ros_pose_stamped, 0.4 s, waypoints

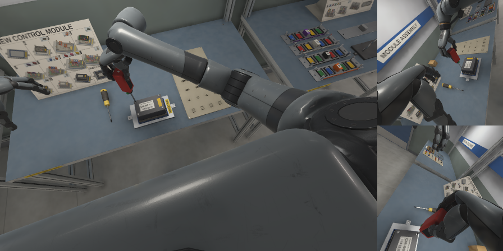R 601 78 1131, -1 -2 -100, 41 91 -2, 35, tips 24 20 124, 26 73 125, 6 71 124, -14 66 120. L 490 329 1221, 0 0 -100, -77 64 0, 96, tips 17 16 120, 29 -109 121, 6 -110 123, -18 -110 119. Base. Head -20 66. Camera 107 -20 1637, 38 -14 -92, -35 -94 0
right_pose: {position: {x: 0.6008, y: 0.0777, z: 1.1308}, orientation: {x: -0.211, y: -0.977, z: 0.010, w: 0.002}}
right_gripper: {position: 0.0352}
right_thumb: {thumb_x: 0.0240, thumb_y: 0.0202, thumb_z: 0.1236}
right_index: {index_x: 0.0259, index_y: 0.0729, index_z: 0.1249}
right_middle: {middle_x: 0.0056, middle_y: 0.0710, middle_z: 0.1241}
right_ring: {ring_x: -0.0143, ring_y: 0.0656, ring_z: 0.1197}
left_pose: {position: {x: 0.4901, y: 0.3286, z: 1.2212}, orientation: {x: -0.424, y: 0.906, z: -0.001, w: 0.001}}
left_gripper: {position: 0.0960}
left_thumb: {thumb_x: 0.0175, thumb_y: 0.0158, thumb_z: 0.1203}
left_index: {index_x: 0.0294, index_y: -0.1090, index_z: 0.1213}
left_middle: {middle_x: 0.0056, middle_y: -0.1104, middle_z: 0.1232}
left_ring: {ring_x: -0.0183, ring_y: -0.1097, ring_z: 0.1193}
base: {forward: 0.0000, left: 0.0000, turn_left: 0.000}
head: {pan: -0.353, tilt: 1.155}

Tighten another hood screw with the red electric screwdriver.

right_pose: {position: {x: 0.6001, y: 0.0769, z: 1.1372}, orientation: {x: -0.209, y: -0.978, z: 0.010, w: 0.002}}
right_gripper: {position: 0.0206}
right_thumb: {thumb_x: 0.0250, thumb_y: 0.0562, thumb_z: 0.1106}
right_index: {index_x: 0.0238, index_y: 0.0513, index_z: 0.1188}
right_middle: {middle_x: 0.0056, middle_y: 0.0594, middle_z: 0.1202}
right_ring: {ring_x: -0.0154, ring_y: 0.0640, ring_z: 0.1192}
left_pose: {position: {x: 0.4889, y: 0.3285, z: 1.2215}, orientation: {x: -0.424, y: 0.906, z: -0.001, w: 0.002}}
left_thumb: {thumb_x: 0.0175, thumb_y: 0.0154, thumb_z: 0.1203}
left_index: {index_x: 0.0290, index_y: -0.1091, index_z: 0.1213}
left_middle: {middle_x: 0.0056, middle_y: -0.1106, middle_z: 0.1232}
left_ring: {ring_x: -0.0185, ring_y: -0.1097, ring_z: 0.1192}
head: {pan: -0.352, tilt: 1.155}
